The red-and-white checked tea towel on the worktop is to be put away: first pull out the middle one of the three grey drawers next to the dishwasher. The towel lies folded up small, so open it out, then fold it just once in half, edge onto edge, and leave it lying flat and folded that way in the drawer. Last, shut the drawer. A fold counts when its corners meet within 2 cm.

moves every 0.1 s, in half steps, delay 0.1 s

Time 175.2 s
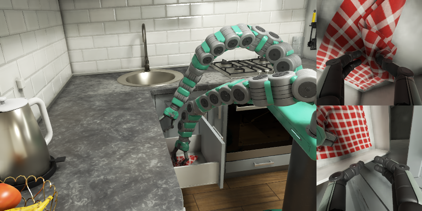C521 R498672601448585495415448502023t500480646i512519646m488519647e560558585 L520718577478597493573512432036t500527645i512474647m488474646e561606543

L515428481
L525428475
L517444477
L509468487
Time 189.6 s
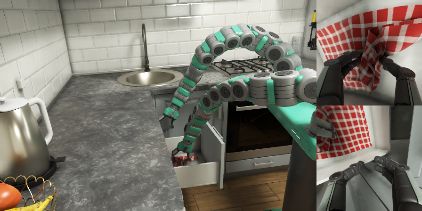C521 R498672601448585495415448502023t500480646i512519646m488519647e560559585 L521719579466593512593536489042t500531646i512471647m488471647e563604536

L504502504e505498512
hold
hold
hold
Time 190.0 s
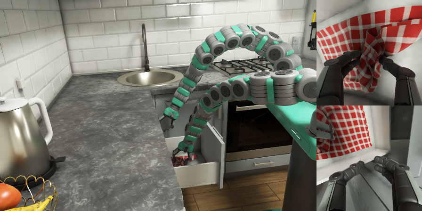C521 R498672601448585495415448502023t500480646i512519646m488519647e560559585 L522719580466593512593536490042t500530646i512471647m488471647e564604538

hold
hold
R500490500 L502500498500498506500t500495500i500506500m500505500
R502476500 L506500498501498510500
R504460500 L510502497501500512500t500495500i500506500m500505500
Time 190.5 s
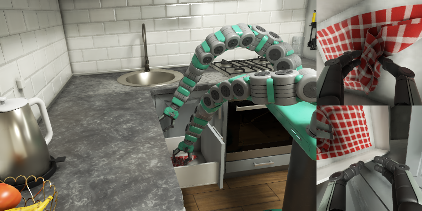C521 R498670601447585495415447502023t500480646i512519646m488519647e560556584 L522719579462592511592539491035t500527646i512475647m488474647e565604538

R508450500 L510502499501500510500t500495500i500506500m500505500
R508442502 L510502499t500495500i500506500m500505500
R508440504 L508502500t500495500i500506500m500505500
R508446502 L504506498499500490500t500495500i500506500m500506500
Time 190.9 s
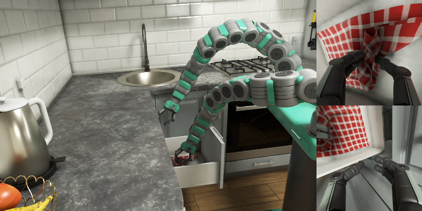C521 R499659601447585495415447502023t500480646i512519646m488519647e561549581 L524720579458590512590543491025t500522646i512481647m488479647e568605538

R506454500 L502506498497500478500t500495500i500506500m500506500
R502464498 L498504500496502472500t500495500i500506500m500506500
R502478500 L498502502496502470500t500495500i500506500m500506500e459504490
R502492500 L500504502496502470500t500495500i500506500m500506500e461520476
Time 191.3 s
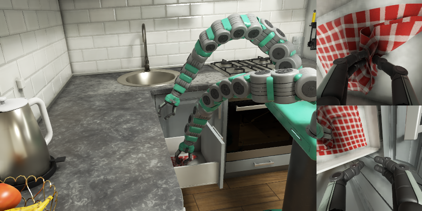C521 R500650601447585495415447501023t500480646i512519646m488519647e563540578 L524721579472596510595529490012t500516646i512488647m488486647e563603540

L504504504497504474500t500495500i500506500m500506500e470528472
L508504500t500495500i500506500m500506500
L506500500500500494500t500495500i500506500m500506500
L504500502t500494499i500507499m500507499
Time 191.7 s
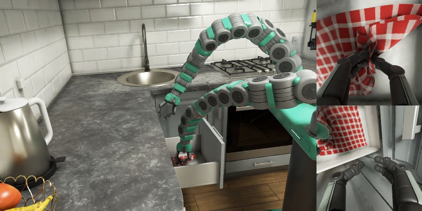C521 R501650601447585495415447502023t500480646i512519646m488519647e564539578 L525722579487599508598514487003t500512646i512493648m488490648e557607535

R500500500 Lt500498499m500508499
Lt500495498m500505498
Lt500490496i500509496m500508496
Lt500485494i500511495m500510495
Lt500484493i500512494m500511495
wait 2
L498498500500502502500
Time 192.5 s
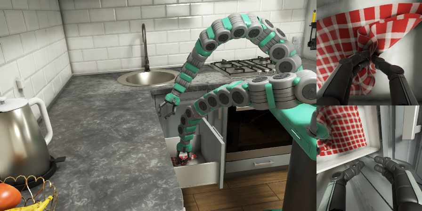C521 R501650601448585495415448502023t500480646i512519646m488519647e564539578 L526721579487599508598514488001t500512647i512494648m488493648e557608535

L498492500500502504500
L496486500502502508500
L494480500503502510500
L492476498501502510500
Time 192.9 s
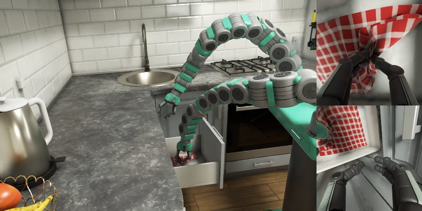C521 R501650601448585495415448502023t500480646i512519646m488519647e564539578 L525719579482598510597519487001t500512647i512494648m488493648e558603536

L490472501501504510500
L492472498501504510500
L490470499503504510500
L488468501502504508500
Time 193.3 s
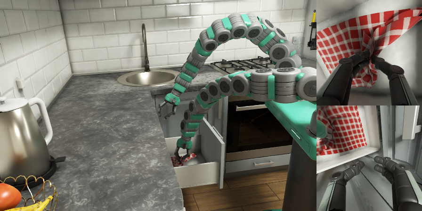C521 R501650601448585495415448502023t500480646i512519646m488519647e564539578 L522712579475596512595527484001t500512647i512494648m488493648e560596538

L492472496500506506500
L492478498500504506500
L494484500500502504500
L498490502500502502500
